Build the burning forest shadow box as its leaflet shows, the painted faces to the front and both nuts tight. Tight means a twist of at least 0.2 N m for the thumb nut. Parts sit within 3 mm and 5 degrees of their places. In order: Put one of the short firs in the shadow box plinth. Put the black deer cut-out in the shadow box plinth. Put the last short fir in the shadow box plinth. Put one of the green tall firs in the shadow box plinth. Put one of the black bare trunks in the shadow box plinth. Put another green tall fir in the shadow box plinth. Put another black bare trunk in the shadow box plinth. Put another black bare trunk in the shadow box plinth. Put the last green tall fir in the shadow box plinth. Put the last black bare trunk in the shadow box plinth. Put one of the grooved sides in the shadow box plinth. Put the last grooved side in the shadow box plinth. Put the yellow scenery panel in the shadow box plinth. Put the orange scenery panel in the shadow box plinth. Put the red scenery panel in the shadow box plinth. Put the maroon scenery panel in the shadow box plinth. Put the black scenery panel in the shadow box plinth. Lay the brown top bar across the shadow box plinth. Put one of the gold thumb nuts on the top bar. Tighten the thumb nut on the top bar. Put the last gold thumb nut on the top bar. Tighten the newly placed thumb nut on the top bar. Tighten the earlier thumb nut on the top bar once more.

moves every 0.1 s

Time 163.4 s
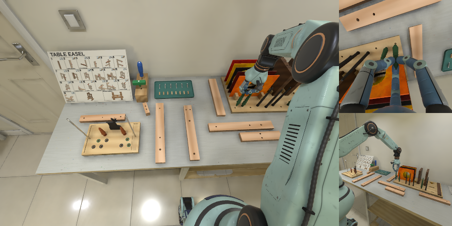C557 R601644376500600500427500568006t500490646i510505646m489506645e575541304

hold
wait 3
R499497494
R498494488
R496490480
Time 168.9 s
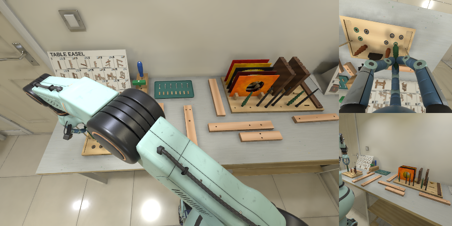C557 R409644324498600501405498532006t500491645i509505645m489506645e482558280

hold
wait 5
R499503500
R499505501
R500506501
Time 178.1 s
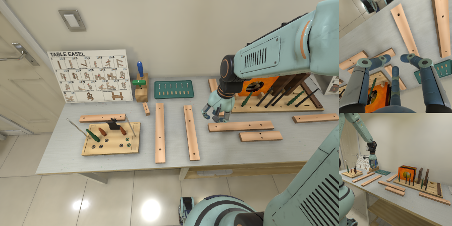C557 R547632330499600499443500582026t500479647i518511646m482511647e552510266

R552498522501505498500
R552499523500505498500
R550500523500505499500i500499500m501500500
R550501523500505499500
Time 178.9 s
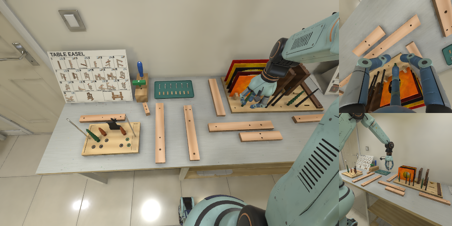C557 R594632350499600500458500591026t500479647i518510647m482510647e567519282

R549500522500505499500t500501500i499500500m501499500
R549500522501505499500m500499500
R549500522501506499500
R551502522500506499500
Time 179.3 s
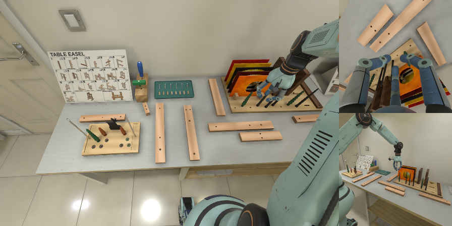C557 R616632359500600500466500594024t500480647i518510646m483510647e578528290

R551503523500505499500
R543505528501504499500
R531506533501503500500
R519508533
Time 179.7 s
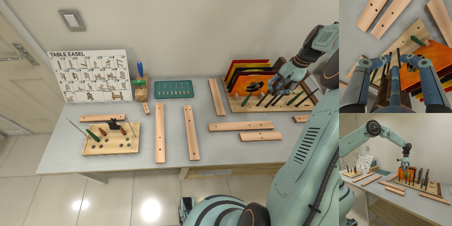C557 R632634371499600499471500596024t500480647i517510646m483509647e589543299

R511508531
R506505523
R504503515
R502501508
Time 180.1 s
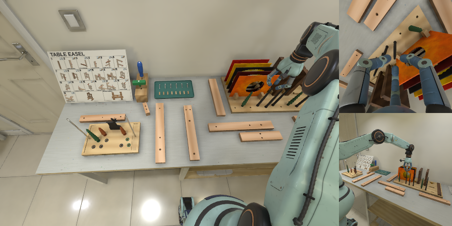C557 R635636380499600500471500596024t500480647i517510646m483509647e593556306

hold
hold
R500500500
hold
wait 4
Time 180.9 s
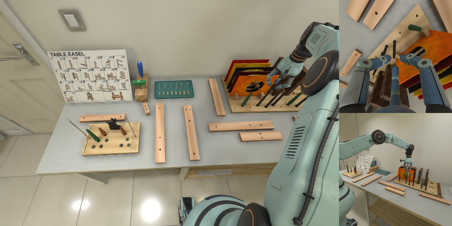C557 R635636380500600500471500596024t500480647i517510646m483509647e593556307

R501502500
R501504499
R501507499
R501509499
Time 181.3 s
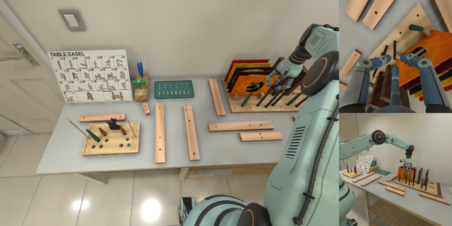C557 R636638380500600500471500596024t500480647i517510646m483509647e593557307

R501513499
R501516499
R501515500
R500511500
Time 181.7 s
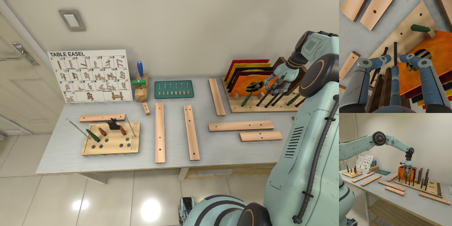C557 R636644380499600500471500596024t500480647i517510646m483509647e594559307

R500508500
R500506500
hold
hold
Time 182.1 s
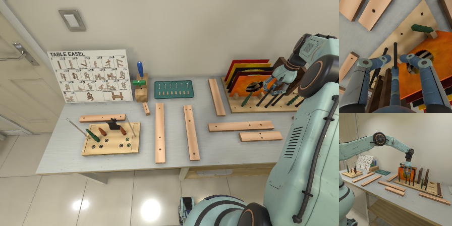C557 R636646380500600500471500596024t500480647i517510646m483509647e594560308

R500500499
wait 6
Rm501500500
R499500500t500504498i495497498m505498498
Rt500505500i496498500m504498500
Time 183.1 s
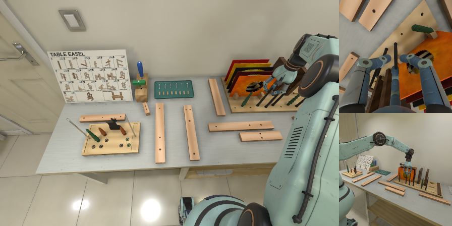C557 R636646380500600500471500596022t500481646i517510646m484509646e594559308

Rm504498500
Rt500503501i498499501m503498501
Rt500504500i497498500m504498500
Rt500505500i496497500m504498500
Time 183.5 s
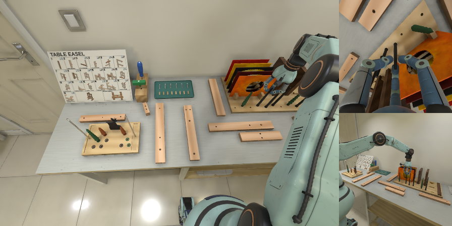C557 R636646380500600500471500596012t500486647i513508647m488507647e594559308

Rt500505500i496497500m505497500
Rt500505500i496498500
Rt500505500i496498500m505497500
Rt500504498i494497497m506497497
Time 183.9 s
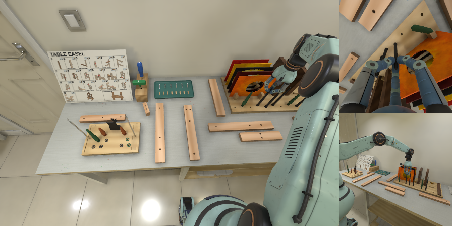C557 R636646380500600500471500596005t500491647i510506647m491505648e594559308

Rt500509494i487492491m513492491
Rt500515490i480488485m520488484
hold
Ri481490487
Rm519490486
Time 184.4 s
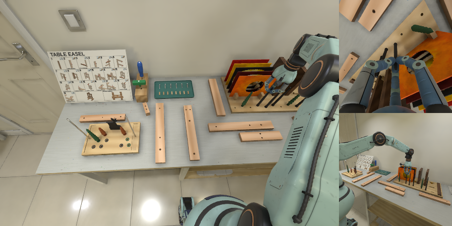C557 R636646380500600500471500596002t500491646i509504646m493504646e594559308

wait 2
R500499500
R500497500
R500494500
R500492500
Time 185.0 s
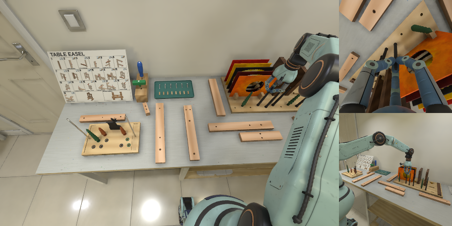C557 R636645380500600500471500596002t500492646i508505646m493504646e593559307

R500490500
R501489500
R501491500
R500492500
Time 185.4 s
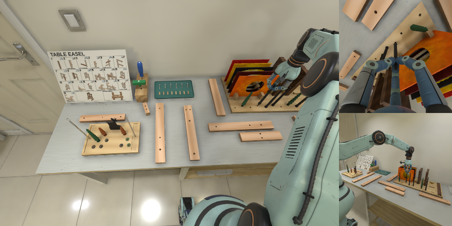C557 R636641380500600500471500596002t500492646i508505646m493504646e593557307

R500494500
R500496500
R500498500
hold
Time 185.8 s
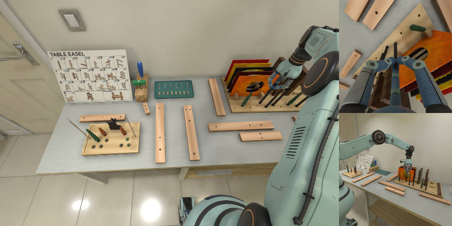C557 R636639380500600500471500596002t500492646i508505646m493504646e593557306

hold
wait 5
R499498495
R498495488
R497491479
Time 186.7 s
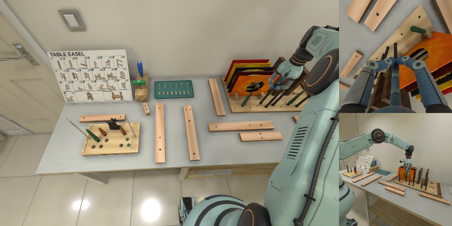C557 R636638377500600500471500596002t500492646i508505646m493504646e592553305

R494489472
R486488466
R478490461
R471492458
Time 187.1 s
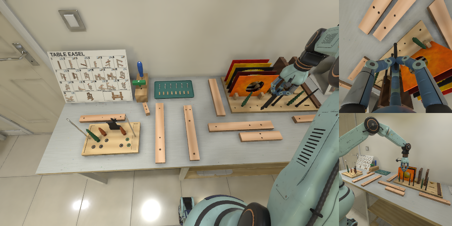C557 R631634366500600501471499596002t500492646i508505646m493504646e587537295

R467493458
R463495464499497500500
R459498469499493500500
R455499475499490501500
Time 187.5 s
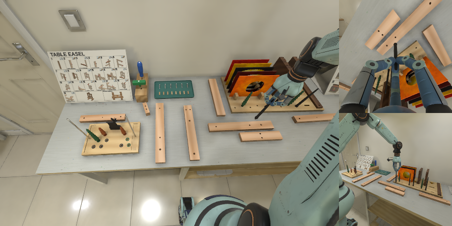C557 R616631349500600501468499595002t500492646i508505646m493504646e576522283

R452498479499488501500
R450498480499487500500
R450499481499486500500
R450499482499486501500
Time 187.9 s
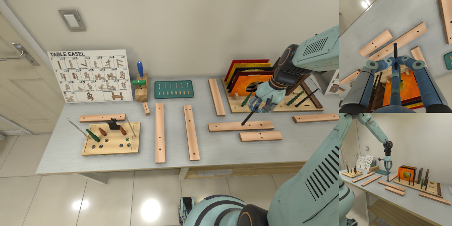C557 R592631338501600500449500586002t500492646i508505646m493504646e566515274

R450499484499487501500
R449498484499487501500
R450498484499487501500
R450499482499486501500
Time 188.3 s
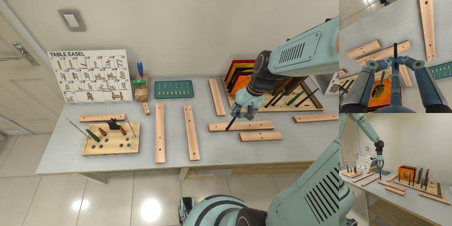C557 R570630331501600500433501574002t500492646i508505646m493504646e557511266

R452500481499487501500
R451501481500487502500
R450502482500487502500
R449501483499487501500
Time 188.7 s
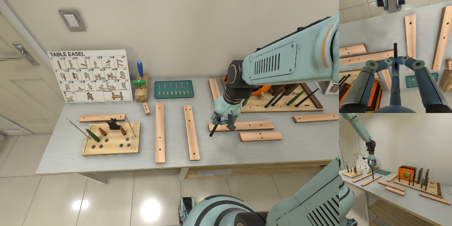C557 R549631323500600500419500559001t500492646i509505646m493504646e552508260

R449500484499487501500
R448501482499486501500
R448502481500486501500
R447500483500487501500
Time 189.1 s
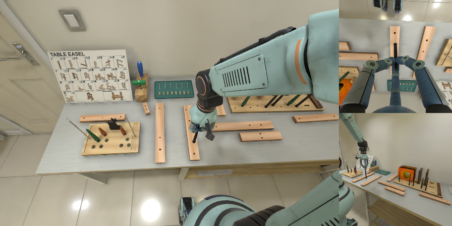C557 R530631316501600499410501544001t500492646i509504646m493504646e548508257

R447499485499487502500
R448499485499487502500
R448501485499487501500
R447502486499488501500
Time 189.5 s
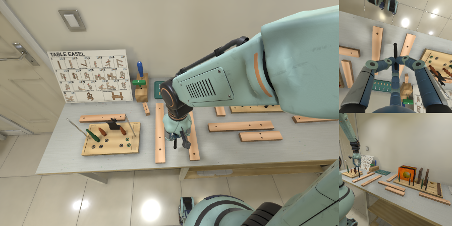C557 R507631309500600499403501525001t500492646i509504646m493504646e542508258

R445503488499491501500
R446502491500495501500
R447501494
R446499497
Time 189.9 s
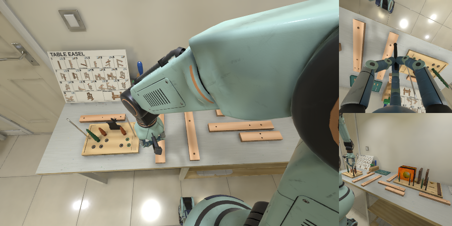C557 R481632304501600499401501514001t500492646i509504646m493504646e531512263

R446499500
R447500501
R448502500
R447501498
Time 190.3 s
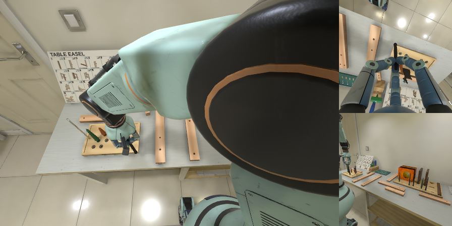C557 R461631304501600499401501514001t500492646i509504646m493504646e517518267

R447500497
R446500497
R446501498
R452503505
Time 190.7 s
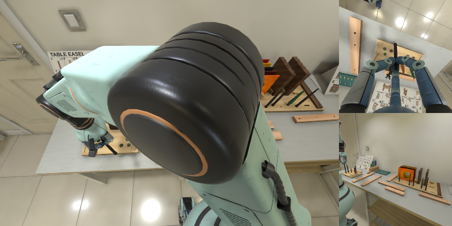C557 R435632303501600499401501514001t500492646i509504646m493504646e503527269

R459505514i481489486m518489487
R470507526
R479509535
R488510536
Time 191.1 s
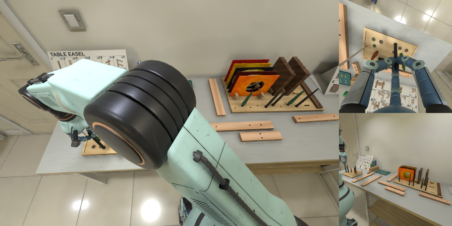C557 R421634313501600498401501514001t500492646i508504646m493504646e492540275

R494509531
R497507523
R498505515
R500503508
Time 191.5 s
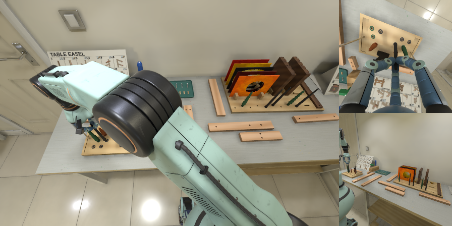C557 R419638323500600498401500514001t500492646i508504646m493504646e489548280

hold
hold
hold
hold
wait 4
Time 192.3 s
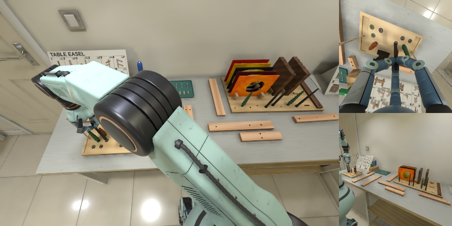C557 R419638324500600499401500514001t500492646i508504646m493504646e489548281

R499502500
R498505500
R498506500
R499505501
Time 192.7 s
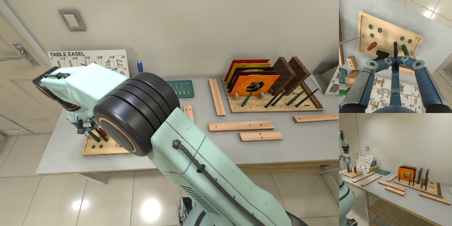C557 R419640324500600499401500514001t500492646i508504646m493504646e489549281

hold
hold
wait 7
R500501500
hold
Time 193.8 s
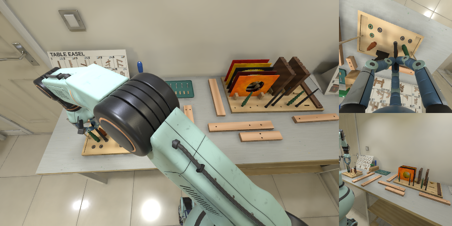C557 R419640324500600499401500514001t500492646i508504646m493504646e488550281

R500502500
R501503500
R501504500
R500504501
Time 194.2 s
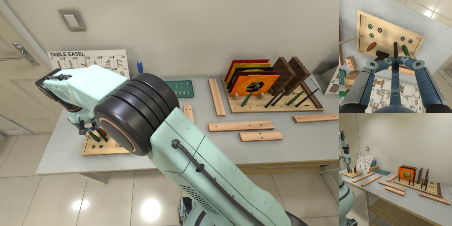C557 R419642325500600499401500514001t500492646i508504646m493504646e488550281

R500503501
R500503500
R500503500
R500503500
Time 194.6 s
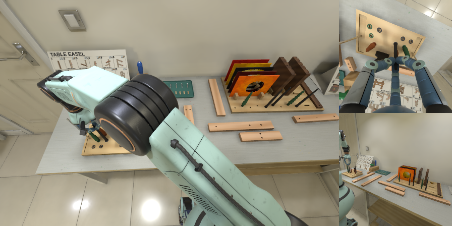C557 R419643325500600499401500514001t500492646i508504646m493504646e488551282

R500503500
R500503500
R500503500i481490487m518490487
R500503500
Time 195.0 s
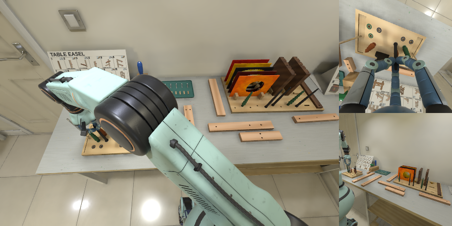C557 R419644325500600499401500514001t500492646i508504646m493504646e488551282

R500503500
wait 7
R500500500
hold
hold
hold
R500501500t500510494i486493491m513493492
R500502500t500503499i496498498m504498498
R500503500t500499500i501501500m499501500
Rt500497500i503502500m497502500
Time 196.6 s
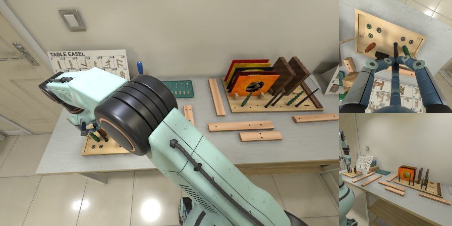C557 R419644325500600499401500514004t500491646i510505646m492505646e488551282

Rt500494500i504502500m495503500
Rt500487500i510506500m489506500
Rt500489500
R500500500t500493500i506504500m494504500
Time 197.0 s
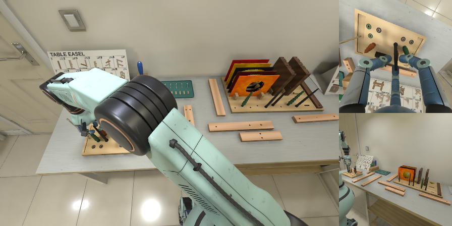C557 R419645325500600499401500514020t500482646i516509646m485509646e488551282

hold
hold
hold
hold
R499494499
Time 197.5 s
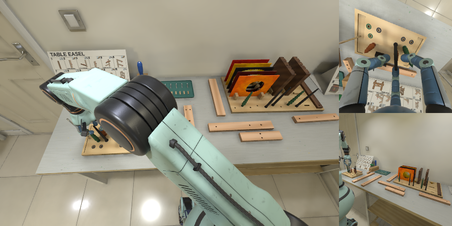C557 R419645325500600499401500514029t500478646i519511646m481511646e488551282

R499487499
R498478499
R499472498
R502472489
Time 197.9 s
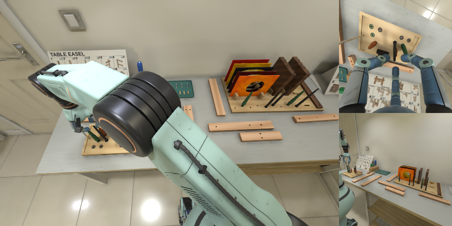C557 R418636324500600499401500514029t500478646i519511646m481511646e489548280

R506476478
R510484466
R515493458
R525499463500502500500
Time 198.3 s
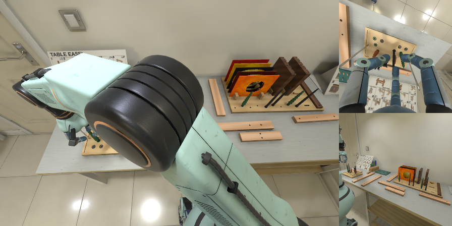C557 R424629309500600499401500514029t500478646i519511646m481511646e495536273

R534500476499504500500
R543500489499506500500
R549500498500508499500
R554500502500508499500
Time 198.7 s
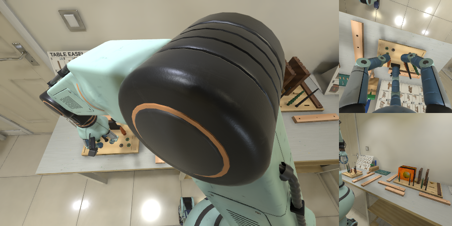C557 R443630304499600500403499524029t500478646i519511646m481511646e507524268

R555499502500508499500
R554500502500508499500
R551502503500508499500
R550503504500508499500
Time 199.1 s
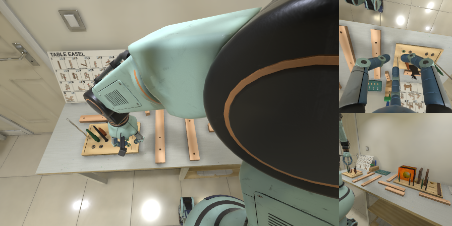C557 R466630305499600500407499536029t500478646i519511646m481511646e522516265

R551503505500508499500
R550502505500508499500
R549501507500508499500
R550501511500506499500
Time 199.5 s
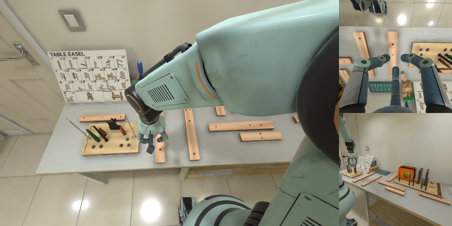C557 R485631307499600500411499546029t500478646i519511646m481511646e534511262

R551501515500503499500
R552502519500502499500t500503499i496498499m504497499
R551504521500502499500t500499500i501500500m499500500
R551504523500502499500t500503499i496498498m504497498
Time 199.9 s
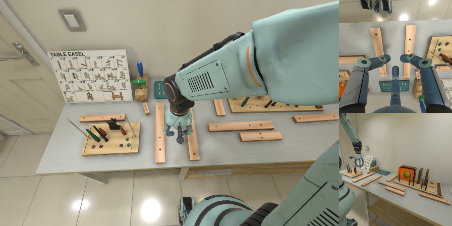C557 R511632316499600499413499550026t500478646i518510646m482510646e542509261

R549503524501502499500t500498501i501501501m499501501
R547503526501502499500t500502499i497498499m503498499
R546503527500502499500t500506498i493496497m507496497
R545504526500502499500t500509496i488493494m512493494
